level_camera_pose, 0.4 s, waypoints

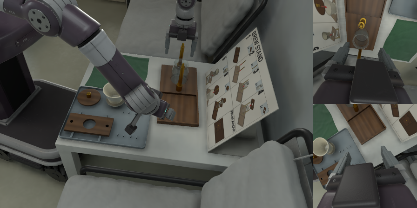R 50 685 593, 27 81 52, 89 0 -45, 92. L 135 673 892, 1 100 -2, -99 1 12, 88. Base. Camera 844, 5 74 67, 100 -6 0
R512671398527581552589500455092 L534668473501600498401501512088 B500500500

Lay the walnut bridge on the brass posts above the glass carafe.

R512671398527581552589500454092 L507666459500600498414501552088
